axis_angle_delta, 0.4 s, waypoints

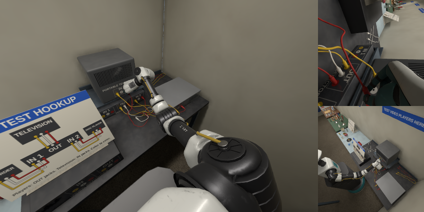R 682 -257 167, 66 1 -75, -2 100 0, 0, tips 15 36 125, 16 57 126, 7 45 66, -10 42 58, -22 41 52. Base. Head -38 45. Camera 69 -54 668, 53 -43 -73, -62 -79 1

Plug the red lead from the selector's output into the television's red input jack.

position: 0.5 -0.1 0.0; gripper: 0.0; thumb: 0.1 0.9 -0.3; index: 0.1 -0.8 -0.3; middle: 0.0 0.0 0.0; ring: 0.0 0.1 0.0; little: 0.1 0.1 -0.1
base: 0.0 0.0 0.0
